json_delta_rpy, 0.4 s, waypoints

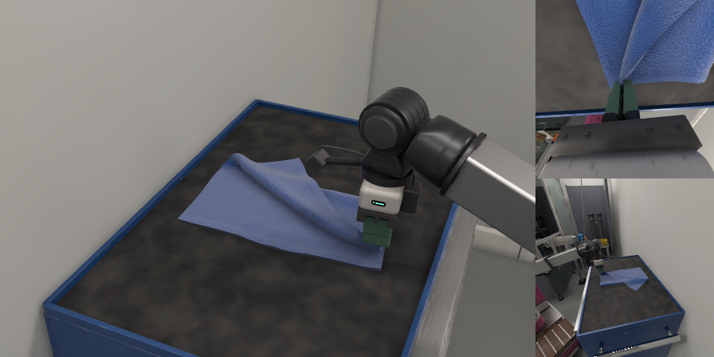R 687 483 45, 1 0 -100, 77 -64 1, 3. Camera 63 907 610, 78 -32 -54, -37 -93 2

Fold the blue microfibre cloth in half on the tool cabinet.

{"arm": {"position": {"x": -1.0, "y": 1.1, "z": -13.7}, "rotation": {"roll": -0.3, "pitch": 0.6, "yaw": 0.0}, "grip": 0.00}}
